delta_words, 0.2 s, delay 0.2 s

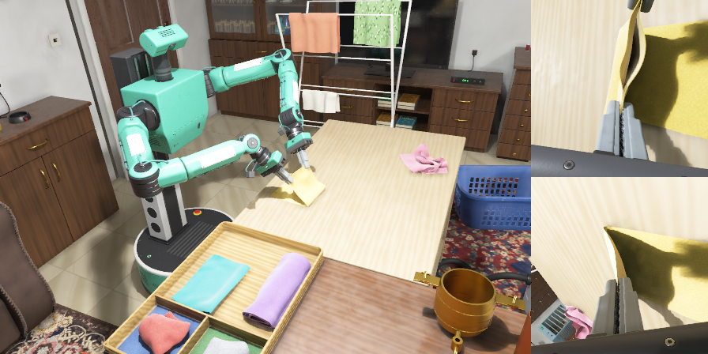R 34 799 1331, 67 74 -4, -66 61 44, 2. L 103 800 1431, 23 71 -66, -66 62 43, 2. Base. Camera 1668, -3 51 86, 100 7 0

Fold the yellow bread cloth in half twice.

R left 28 down 24 away 20 tipnear 2 tipright 3 close 2 L left 29 down 24 away 20 tipnear 1 tipright 3 close 2 B500500500
